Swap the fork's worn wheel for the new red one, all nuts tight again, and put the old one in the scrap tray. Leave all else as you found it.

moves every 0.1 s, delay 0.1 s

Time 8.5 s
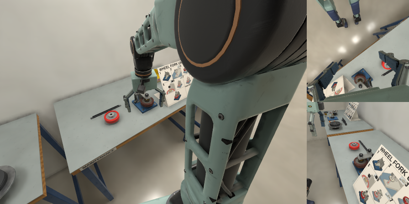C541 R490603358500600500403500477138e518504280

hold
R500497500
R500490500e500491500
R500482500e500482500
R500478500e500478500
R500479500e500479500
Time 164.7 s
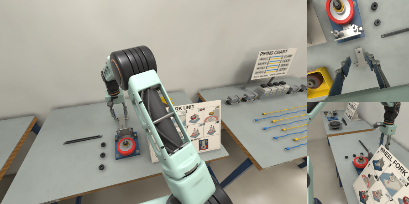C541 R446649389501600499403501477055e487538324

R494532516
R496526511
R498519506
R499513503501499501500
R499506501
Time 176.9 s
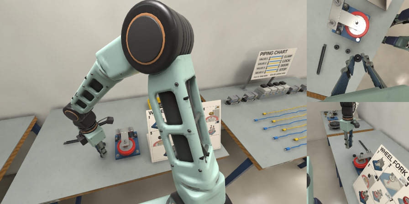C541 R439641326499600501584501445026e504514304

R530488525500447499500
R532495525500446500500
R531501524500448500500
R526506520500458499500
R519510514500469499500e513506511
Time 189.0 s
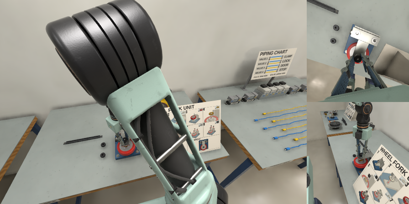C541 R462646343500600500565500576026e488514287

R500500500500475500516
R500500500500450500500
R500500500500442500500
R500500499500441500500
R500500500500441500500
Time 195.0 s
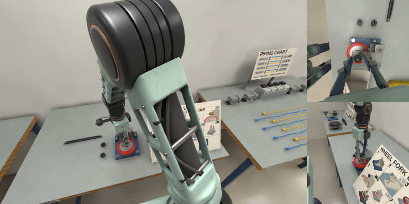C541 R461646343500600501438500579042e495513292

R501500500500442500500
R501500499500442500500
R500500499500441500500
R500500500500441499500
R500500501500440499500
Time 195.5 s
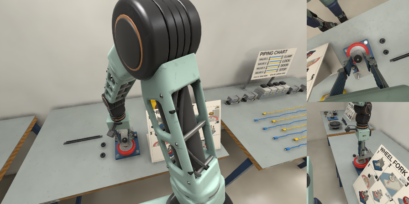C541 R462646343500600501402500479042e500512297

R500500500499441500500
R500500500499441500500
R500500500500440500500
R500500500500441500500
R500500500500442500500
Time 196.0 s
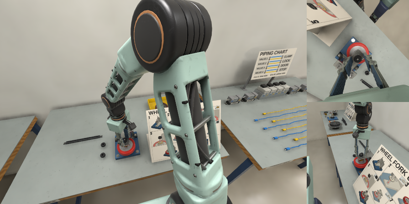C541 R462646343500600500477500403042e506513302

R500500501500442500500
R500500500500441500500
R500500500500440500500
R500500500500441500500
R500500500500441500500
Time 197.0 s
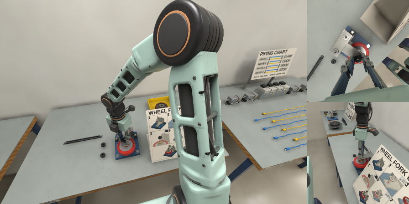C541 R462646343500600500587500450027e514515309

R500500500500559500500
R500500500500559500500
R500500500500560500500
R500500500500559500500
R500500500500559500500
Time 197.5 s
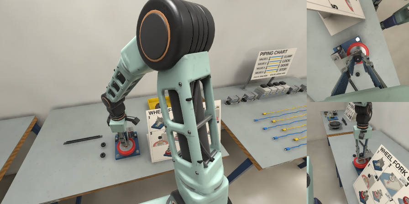C541 R462646343500600500493500400026e508513304

R500500500500559500500
R500500500500559500500
R500500500500559500500
R500501500500559500500
R500501500500559500500
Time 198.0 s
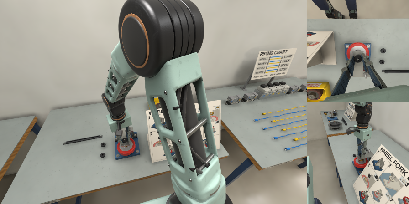C541 R462646343500600500403500474026e501512298

R500500500500558500500
R500500500500559500500
R500500500500559500500
R500500500500560500500
R500500500500559500500
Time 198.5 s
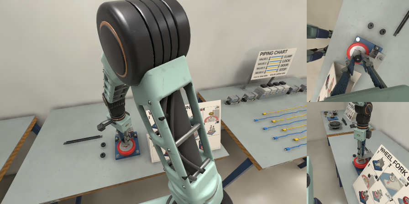C541 R462646343500600500435500576026e495513293

R500500500500559500500
R500500500500559500500
R500500500500559500500
R500500500500558500500
R500500500500555500500
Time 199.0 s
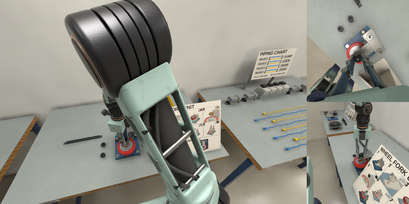C541 R462646343500600500528500596026e491513289

R500500500500535500500
R500500500500512500500
R500500500500502500500
hold
R500500500500496500516
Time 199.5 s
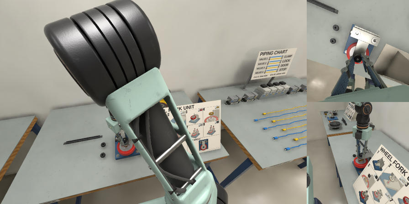C541 R462646343500600500565500576026e487514287

R500500500500475500500
R500500500500453500500
R500500500500443500500
R500500500500441500500
R500500500500441500500
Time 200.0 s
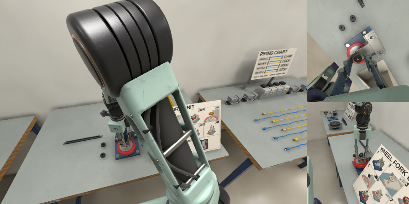C541 R461647343500600500501500600042e491513290

R500500500500441500500
R500500500500441500500
R500500500500442500500
R500500500500441500500
R500500500500441500500
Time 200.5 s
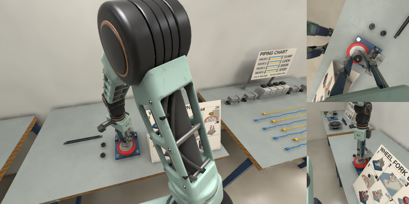C541 R462646343500600501410500545042e497512294

R500500500500441500500
R500500500500440500500
R500500500500440499500
R500500500500440499500
R500500500499441500500
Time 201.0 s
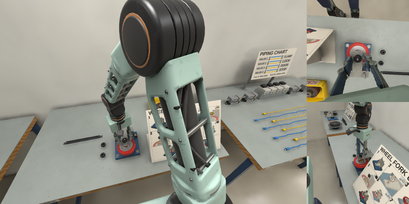C541 R461646343500600501421500439042e502512299

R501500500499441500500
R500500500500441500500
R500500500500442500500
R500500500500442500500
R500500501500441500500
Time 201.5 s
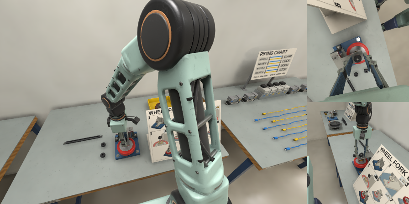C541 R461646343500600500531500405042e509514305

R500500500500440500500
R500500500500440500500
R500500500500442500500
R500501500500449500473
R500500500500490500500
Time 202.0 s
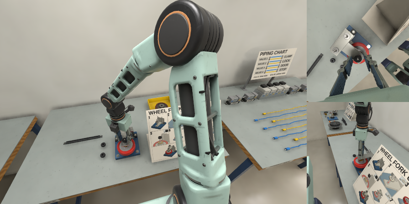C541 R461646343500600500597500475042e515515310

R500500499500535500500
R499500499500556500500
R500500500500560500500
R500500499500559500500
R500500499500560500500
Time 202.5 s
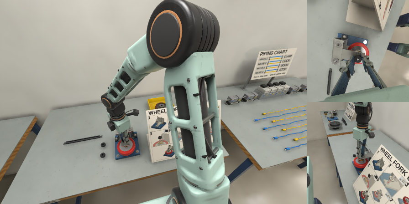C541 R461647343500600500557500418026e511514307

R500500499500560500500
R500500500500559500500
R500500500500558500500
R500500500500559500500
R499500500500560500500
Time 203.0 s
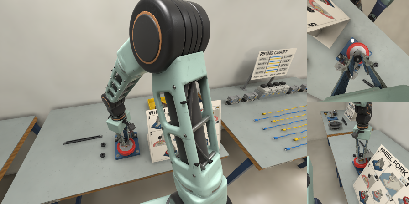C541 R462647343500600500450500413026e505513302

R499500500500559500500
R500500500501559500500
R500500500501558500500
R500500500500559500500
R500500500500559500500
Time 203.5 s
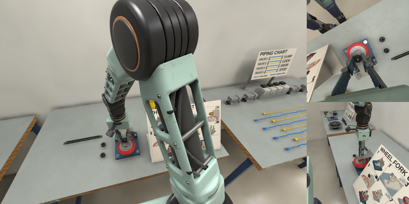C541 R462647343500600500400500508026e500512297

R500500500500558500500
R500500500500560500500
R500500500500559500500
R500500500500556500500
R500500500500490500500
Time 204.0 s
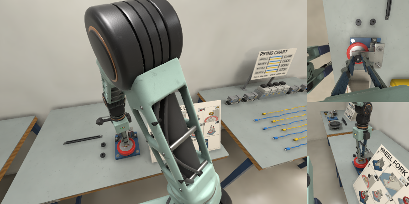C541 R462647343500600500462500592027e494513292

hold
hold
hold
hold
R500499500500517500500
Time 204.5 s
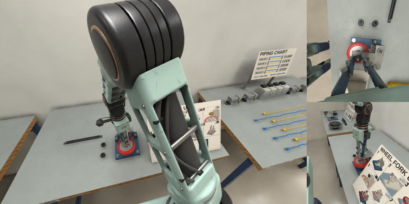C541 R462647343500600500445500584026e495513293

R501498500500535500500
R501498500500542500500
R500498499500542500500
R500498499500541500500
R500498500500539500500
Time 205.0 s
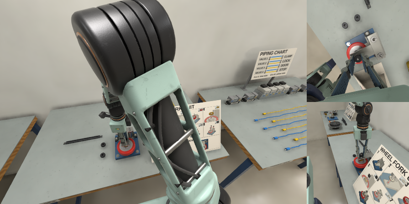C541 R462647343500600500513500599027e491513289

R500498500500526500500
hold
hold
hold
R500500500500500500500
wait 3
R500500500500500500516
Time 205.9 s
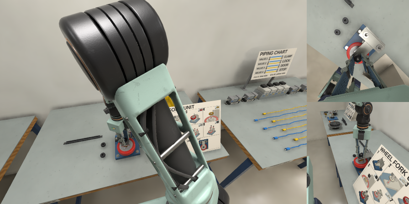C541 R462646343500600500534500594026e489514289

hold
hold
hold
hold
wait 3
R500491500500501500500
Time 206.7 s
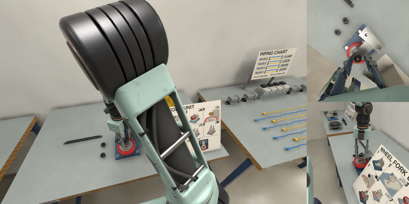C541 R462646343500600500534500594043e490514289

R500482500
R497477500500498500500
R492477501500492499500
R482482504500479499500
R473488506500466500500
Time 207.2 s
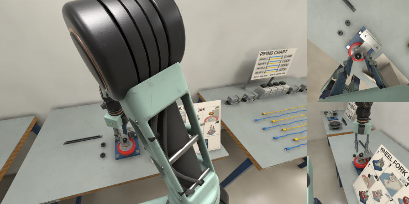C541 R459636344500600500526500597043e493511285

R469495507500457500500
R468500507500452500500
R467504508500449500500
R468508508500449501500
R470513507500449501500
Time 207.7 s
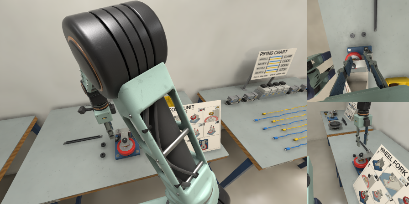C541 R444635347501600500451500587042e488515291

R472517507500449500500
R475522506500449500500
R478526505500450501500
R482529505500449501500
R486530504500450501500
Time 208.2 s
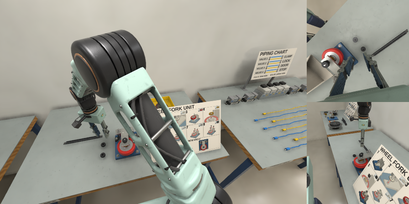C541 R429645351501600500400501509042e481524303

R489532503500450501500
R492532502500449501500
R495528501500451501500
R498523501500455500500
R499517500500466500500
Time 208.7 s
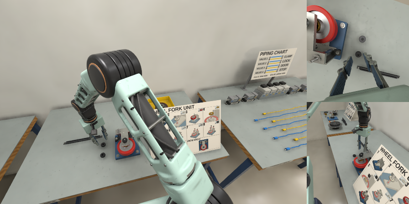C541 R424662352500600500434500425042e479535315

R499510500500480501500
R500505500500491501500
R501503500
hold
hold
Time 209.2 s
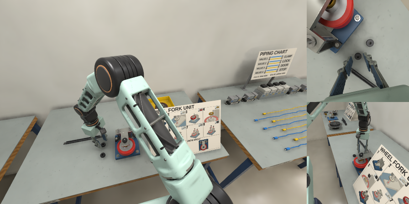C541 R423668352500600500465500406043e479539319

hold
R499502500501500500500
R499505500
R499508500
R500510501
R500509501
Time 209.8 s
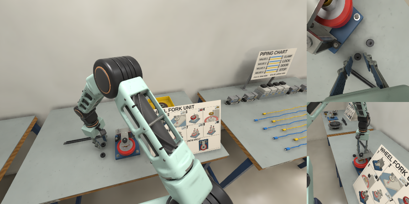C541 R423670352500600500465500406042e478540319

R500506500
R500503500
hold
hold
R500500500500500500473
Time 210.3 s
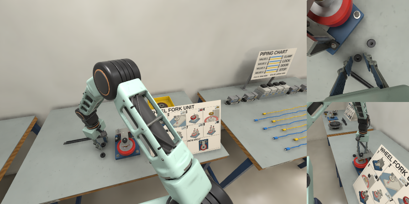C541 R423673352500600500465500406042e477541320

hold
hold
hold
hold
hold
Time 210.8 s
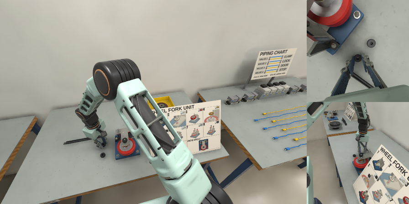C541 R423673352500600500465500406027e477541320

hold
hold
R500491500500499500500
R500480501500497500500
R502468501500487500500
